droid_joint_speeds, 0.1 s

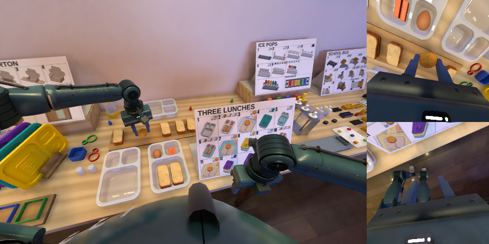R joints 53 51 -74 136 65 -97 70, 289 -167 123, 0 0 -100, 18 -98 0, 50. L joints 87 44 -103 90 87 -75 -103, 498 233 118, 0 0 -100, -51 86 -1, 43. Torso joints 448. Base. Head 6 45. Camera 110 9 579, 71 7 -70, 10 -100 0

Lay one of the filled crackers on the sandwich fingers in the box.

[-0.01, 0.02, 0.00, 0.00, 0.00, 0.02, -0.02, 0.54, 0.00, -0.01, 0.00, 0.00, 0.00, -0.01, 0.01, 0.64, 0.000, -0.072, 0.088, 0.14, 0.00, 0.00]
